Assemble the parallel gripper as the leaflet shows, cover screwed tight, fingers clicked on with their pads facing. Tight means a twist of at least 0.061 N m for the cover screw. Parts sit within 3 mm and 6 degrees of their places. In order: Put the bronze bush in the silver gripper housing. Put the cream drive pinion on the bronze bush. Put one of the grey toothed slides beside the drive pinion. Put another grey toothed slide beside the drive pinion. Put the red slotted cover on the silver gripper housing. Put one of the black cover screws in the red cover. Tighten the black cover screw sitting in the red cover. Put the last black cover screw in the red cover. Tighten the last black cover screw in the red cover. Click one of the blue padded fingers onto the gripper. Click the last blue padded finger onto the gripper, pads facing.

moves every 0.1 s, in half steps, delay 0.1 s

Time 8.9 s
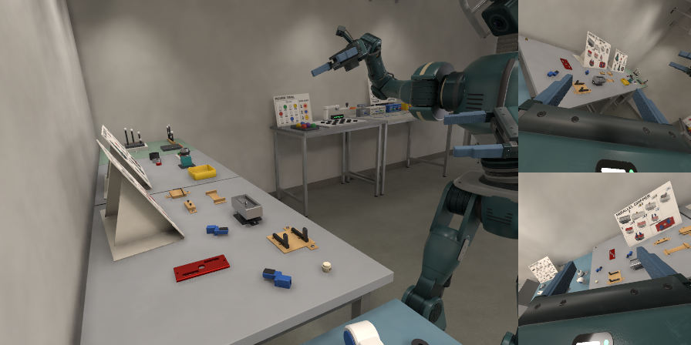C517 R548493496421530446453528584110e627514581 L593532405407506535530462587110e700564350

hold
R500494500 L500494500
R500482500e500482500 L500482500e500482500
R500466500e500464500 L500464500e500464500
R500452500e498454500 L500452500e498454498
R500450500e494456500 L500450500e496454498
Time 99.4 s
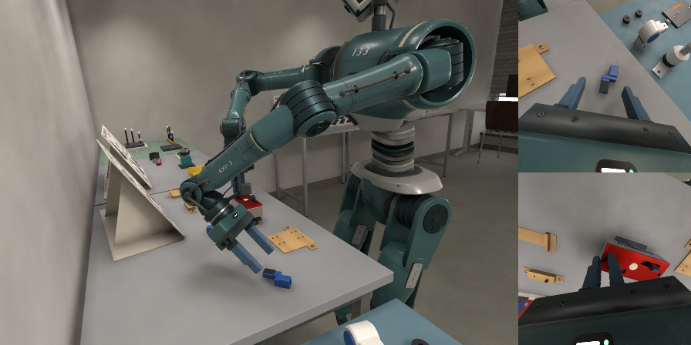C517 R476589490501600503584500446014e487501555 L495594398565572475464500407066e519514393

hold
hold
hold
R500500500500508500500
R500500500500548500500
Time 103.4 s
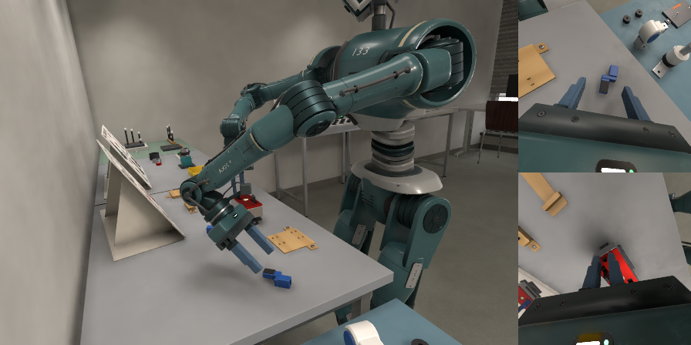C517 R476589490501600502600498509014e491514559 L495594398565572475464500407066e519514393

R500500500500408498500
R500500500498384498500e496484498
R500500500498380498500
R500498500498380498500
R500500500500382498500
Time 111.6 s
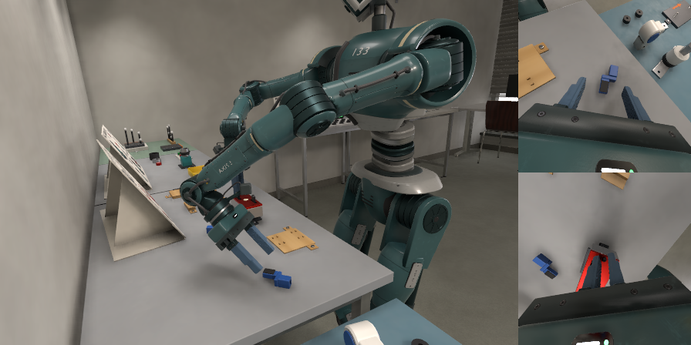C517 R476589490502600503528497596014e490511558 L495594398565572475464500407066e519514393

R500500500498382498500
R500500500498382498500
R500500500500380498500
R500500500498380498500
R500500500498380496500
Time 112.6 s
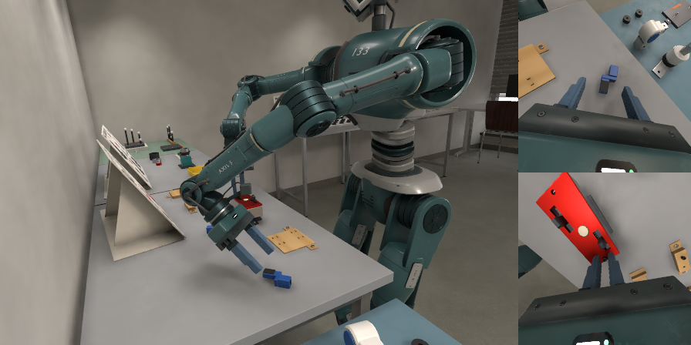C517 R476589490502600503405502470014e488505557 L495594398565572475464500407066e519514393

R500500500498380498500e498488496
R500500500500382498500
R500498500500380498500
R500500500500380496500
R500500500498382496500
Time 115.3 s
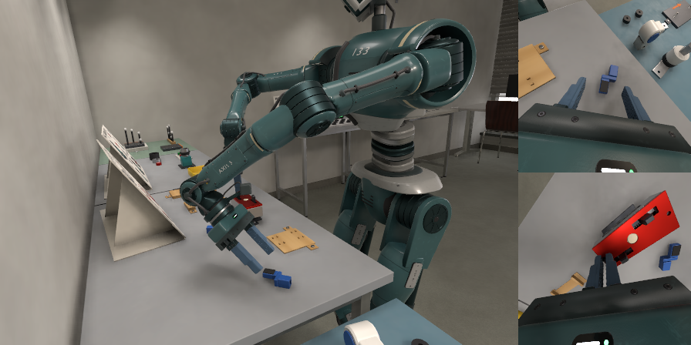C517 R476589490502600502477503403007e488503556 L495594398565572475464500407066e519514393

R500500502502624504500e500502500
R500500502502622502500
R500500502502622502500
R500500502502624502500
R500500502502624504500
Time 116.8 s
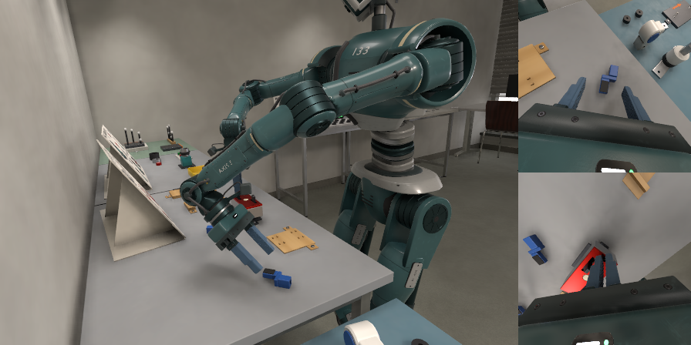C517 R475589490502600502541497591007e490511559 L495594398565572475464500407066e519514393

R500500500502574502500
R500500500502530502500
R500500500500506500500
hold
R500500500500500500510
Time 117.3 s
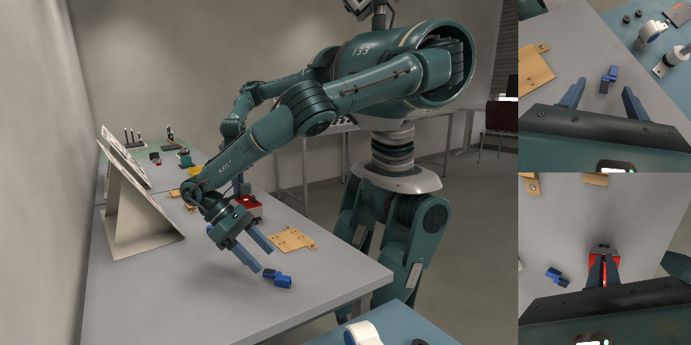C517 R475589490501600502569497572007e490512559 L495594398565572475464500407066e519514393

R500500500500500500507
hold
hold
R500500500500492500500
R500500500500454498500
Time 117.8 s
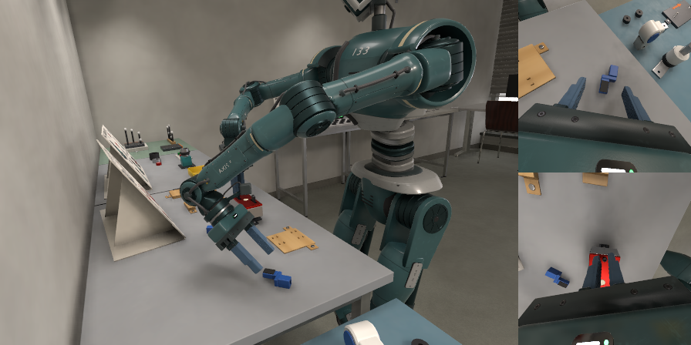C517 R475589490501600502568497574014e490512559 L495594398565572475464500407066e519514393

R500500500500412498500
R500500500498390498500e496486496
R500500500498386498500
R500500500498386498500
R500500500500384498500
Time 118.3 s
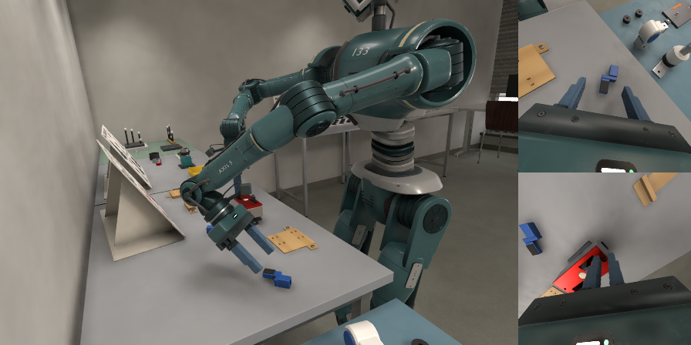C517 R475589490501600502482498598014e489509558 L495594398565572475464500407066e519514393

R500500500500384496500
R500500500500394496500e496486494
R500498500498432498500
hold
R500500500500496500500
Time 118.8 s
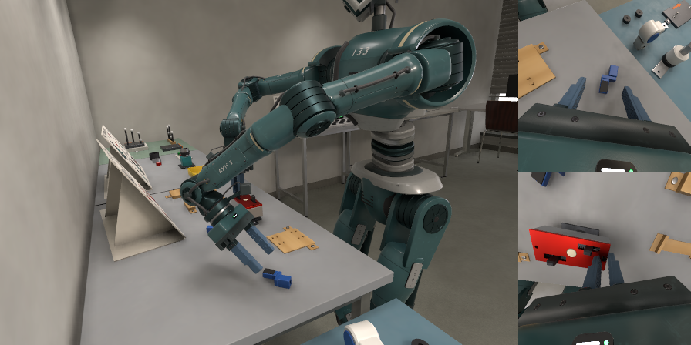C517 R476589490502600503422500562014e489507557 L495594398565572475464500407066e519514393

hold
hold
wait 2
R500500500500500500486
hold
hold
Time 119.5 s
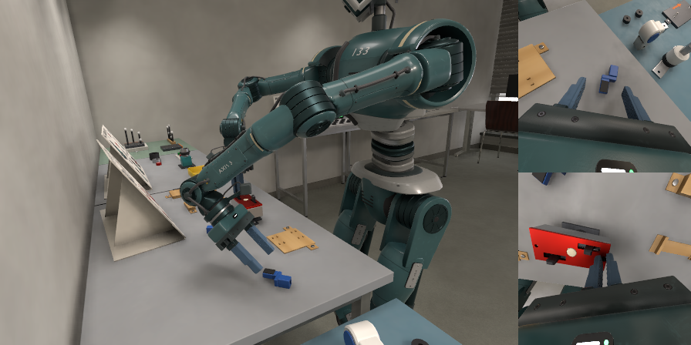C517 R476589490502600503422500562007e489507557 L495594398565572475464500407066e519514393

hold
R500500500500524500500
R500500500500568502500
R500500500502602504500
R500500502502614504500
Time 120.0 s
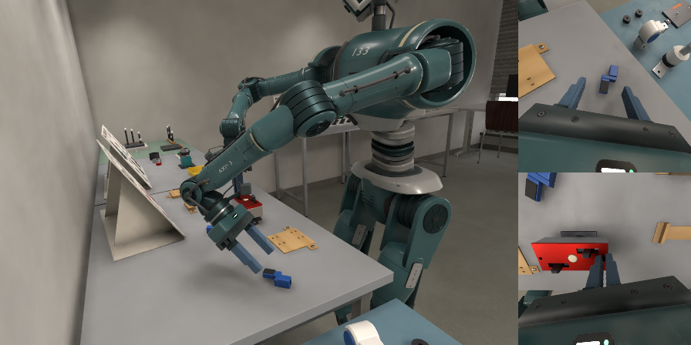C517 R476589490502600503453498588007e489508558 L495594398565572475464500407066e519514393

R500500500502616502500
R500502500502616502500e502508502
R498502500502614504500
R500502500502614504500
R500502500500592502500
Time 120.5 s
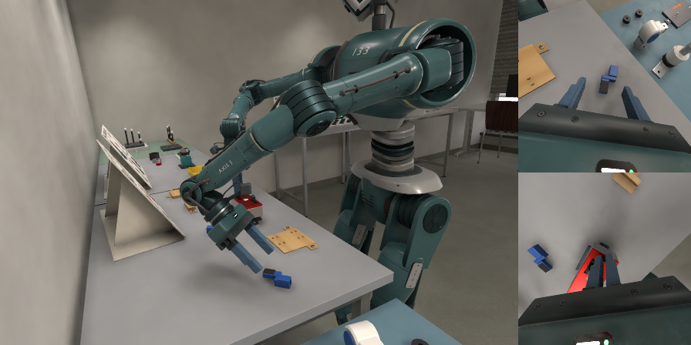C517 R475589490501600503552497585007e490511558 L495594398565572475464500407066e519514393

R500502500500548500500
hold
hold
R500502500500500500510
R500502500500500500507
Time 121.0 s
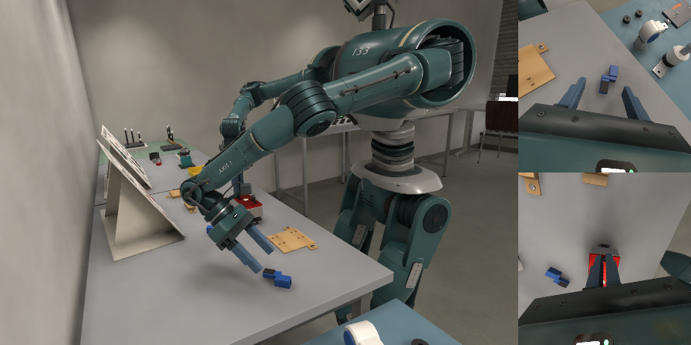C517 R475589490502600503569497572010e490512559 L495594398565572475464500407066e519514393

hold
hold
hold
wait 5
R500480500e498484502
R500460500500496500500
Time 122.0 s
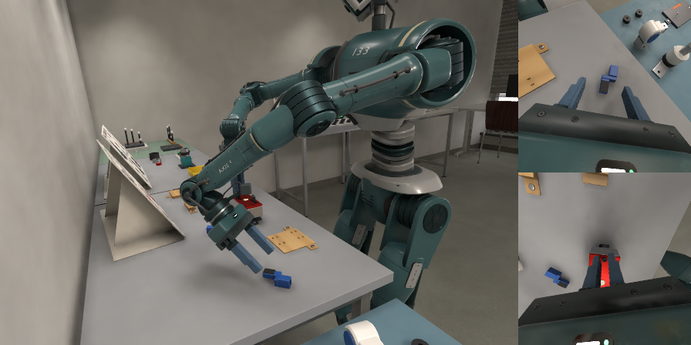C517 R476588490502600503569497572014e490511559 L495594398565572475464500407066e519514393

R492452502500486500500
R480460507500472500500
R456482512498444498500
R439506517498418498500
R431520519498404498500
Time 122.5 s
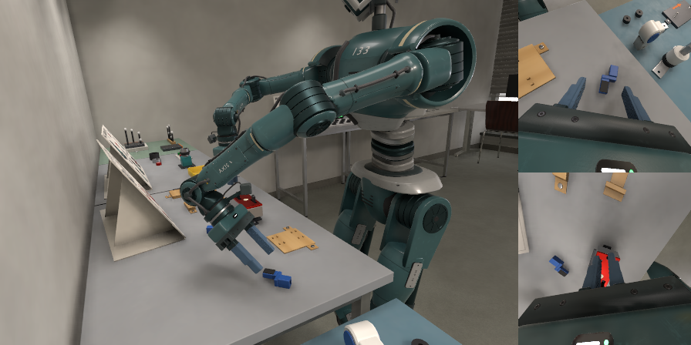C517 R467581492502600502537498593014e490507560 L495594398565572475464500407066e519514393

R429522521498400500500
R429522521498400500500
R429522521498400500500
R429520521498400500500e493502480
R429520521498400502500
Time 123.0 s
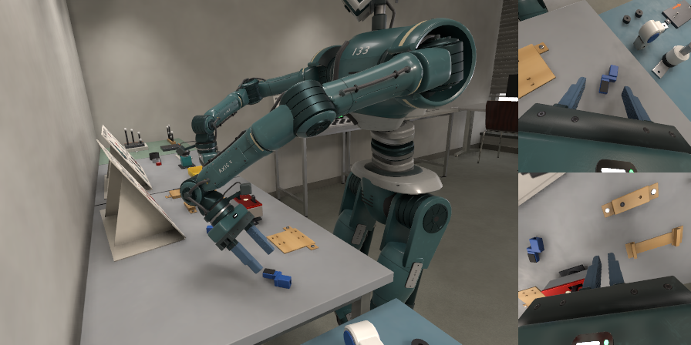C517 R449587497502600501450500587014e488509556 L495594398565572475464500407066e519514393

R427520521498402502500
R431522519498404502500
R439518517498414502500
R451516514500428502500
R468520511500452502500
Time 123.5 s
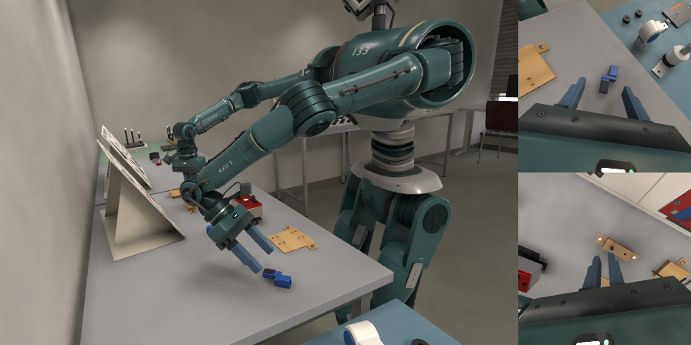C517 R432592502500600500403500525014e486513547 L495594398565572475464500407066e519514393

R484522505500474500500
R494516502500490500500
hold
hold
hold
hold
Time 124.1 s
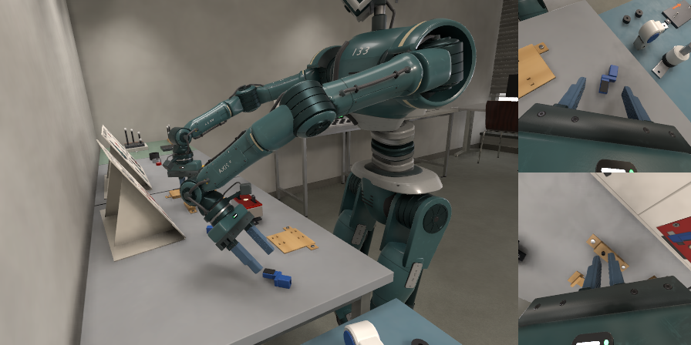C517 R429595503500600500401500513014e486515544 L495594398565572475464500407066e519514393

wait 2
R500514498500500500503
R502526498
R504532498
R504526500
R502516500
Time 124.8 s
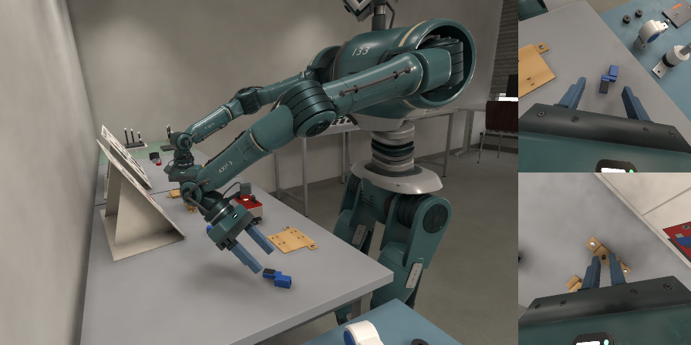C517 R430600502500600500401500513017e487517543 L495594398565572475464500407066e519514393

hold
hold
hold
R500500500500500500483
hold
hold
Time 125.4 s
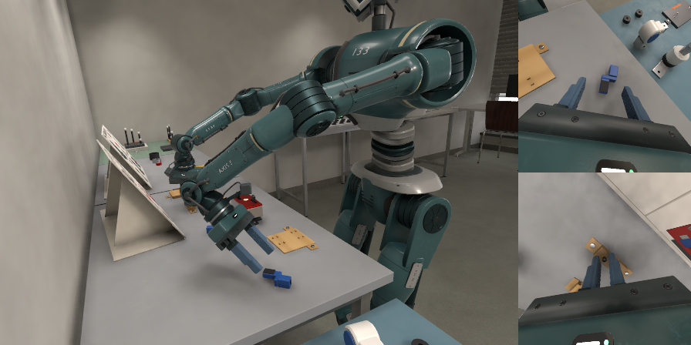C517 R430601502500600500401500513008e487518542 L495594398565572475464500407066e519514393

hold
hold
hold
R500480500
R502458500500498500500
R506448496500492500500
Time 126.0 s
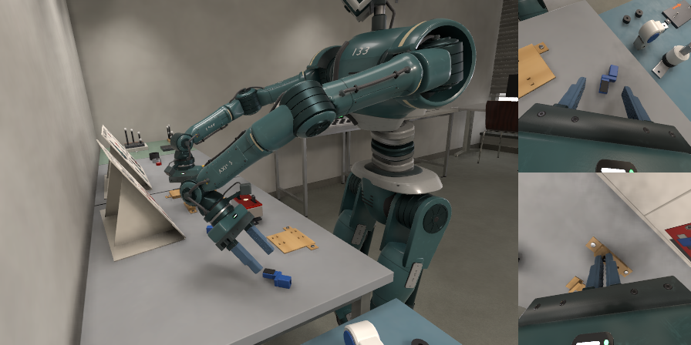C517 R430597502500600500401500513007e487516544 L495594398565572475464500407066e519514393

R516452489500480500500
R531466477500452500500
R551480466500424500500
R562488459500408500500
R568490455500400500500
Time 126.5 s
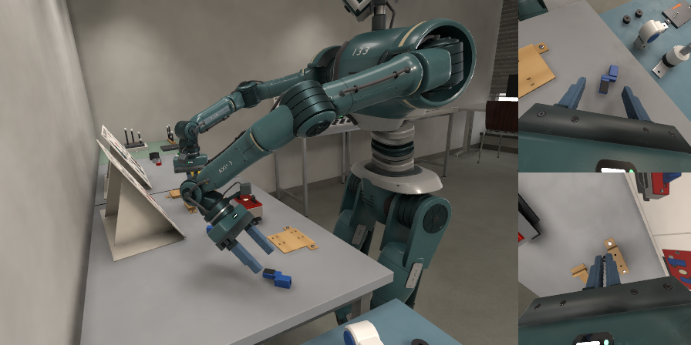C517 R440589496500600500407500463007e487511550 L495594398565572475464500407066e519514393

R568490453500398500500e498488502
R568490451500398500500e496482496
R568490453502398500500e496486492
R570490453502398498500
R570488453500398498500
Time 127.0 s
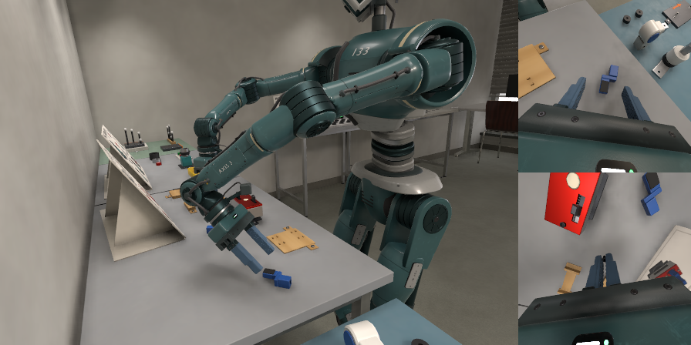C517 R460586482500600500483500401007e486507549 L495594398565572475464500407066e519514393

R570490453500398500500
R570490453500396500500
R568488453500398500500
R568488453500398500500
R568490455502400500500
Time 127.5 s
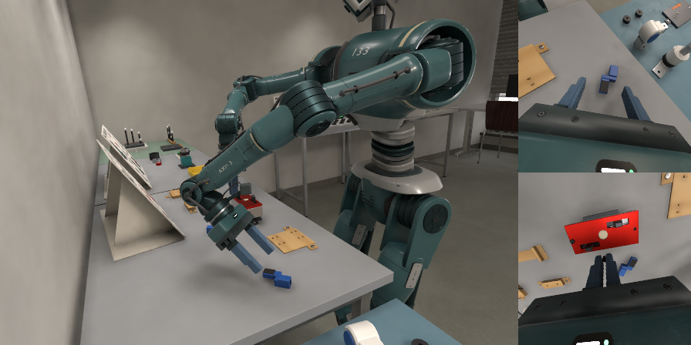C517 R477583471500600500563500422007e485506543 L495594398565572475464500407066e519514393

R560494459502410500500e492486458
R549496466500426500500e494488466
R531506479500452500500e497500480
R516518489500476498500
R506516496
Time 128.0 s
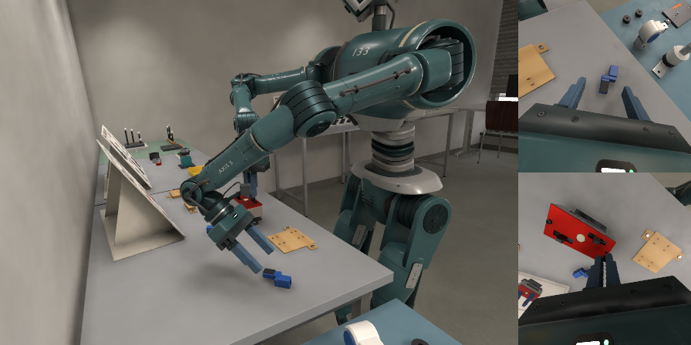C517 R488584464500600500595500468006e484505535 L495595398565572475464500407066e519514393

hold
hold
hold
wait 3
R498506502
R498512504
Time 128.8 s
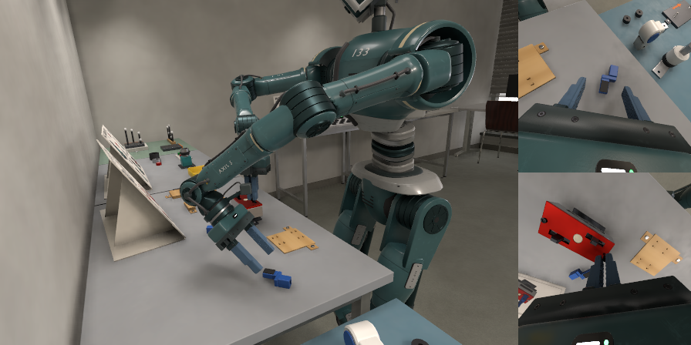C517 R488585464500600500595500468006e484506535 L495594398565572475464500407066e519514393

R500516504
R500512502
R500508500
hold
hold
R500502500
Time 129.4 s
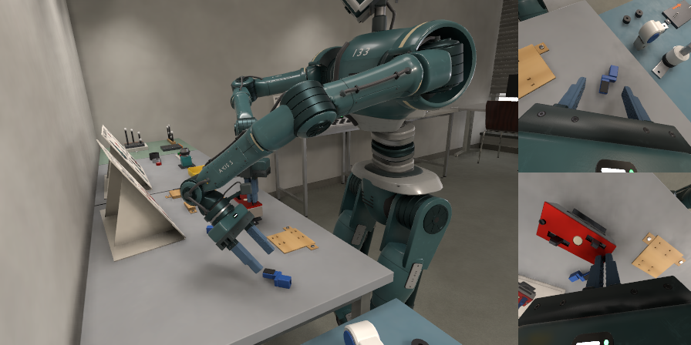C517 R488587465500600500595500468006e484507535 L495594398565572475464500407066e519514393

R500498500
R502500500
R502504500
hold
hold
hold
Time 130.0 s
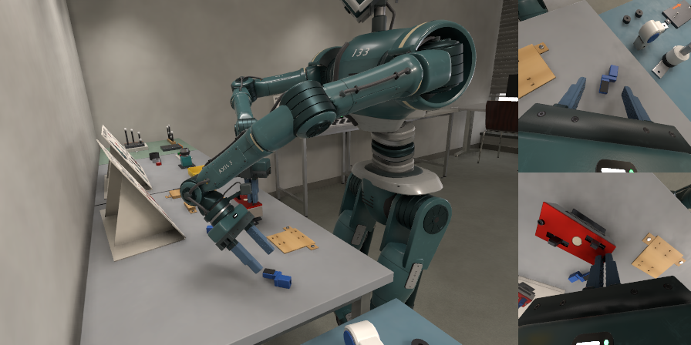C517 R488587465500600500595500468006e484507535 L495594398565572475464500407066e519514393

R500502500
R500506500
R500508500
R500508500
hold
hold
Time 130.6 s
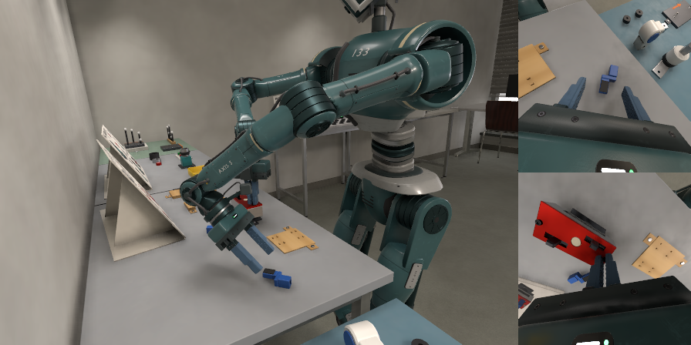C517 R488588465500600500595500468006e484508535 L495594398565572475464500407066e519514393

hold
R500504500500548500500
R500504502500596500500
R500504502500618500500
R500504502500620500500
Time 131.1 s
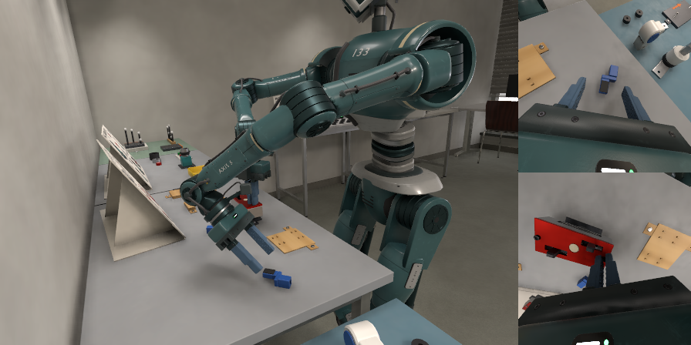C517 R488588464500600500573500432006e484510536 L495594398565572475464500407066e519514393

R500504502500620498500
R500502502500622498500
R500502502500622500500
R500502502500620500500
R500502502500620500500
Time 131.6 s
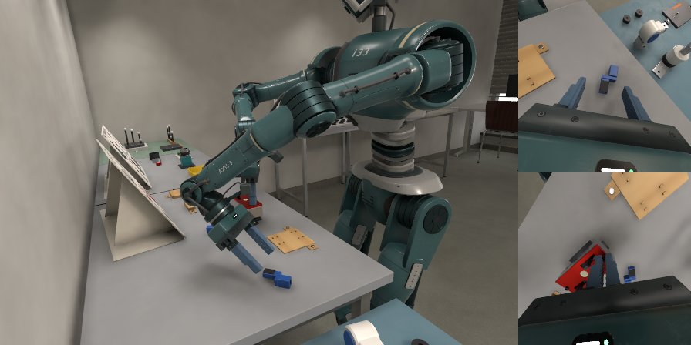C517 R488588464500600500474500403006e485514537 L495594398565572475464500407066e519514393

R500502502500620498500
R500502502500620498500
R500502502500620500500e504510502
R500502502502620500500
R500502502502618500500
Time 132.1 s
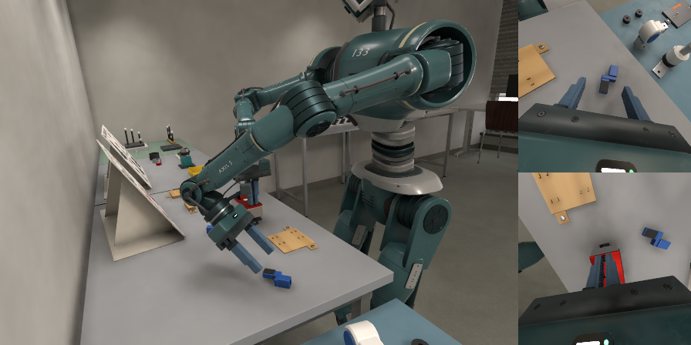C517 R488588464500600500402500478006e486518538 L495594398565572475464500407066e519514393

R500502502500620500500
R500502502500620500500
R500502502500620500500
R500502502500618500500
R500502502500618498500
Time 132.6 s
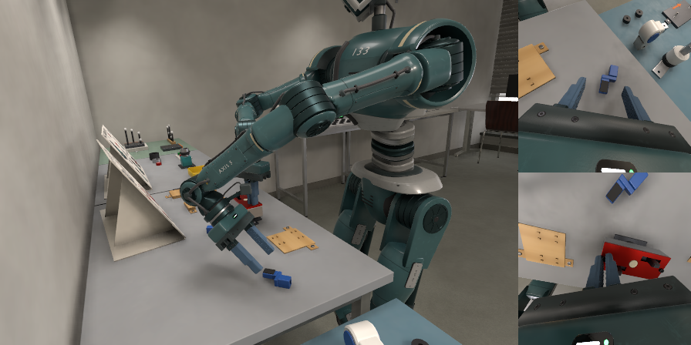C517 R488588464500600500435500576006e488524539 L495594398565572475464500407066e519514393

R500502502500620498500
R500502502500620500500
R500502502502618500500
R500502502502618498500
R500502502500620500500
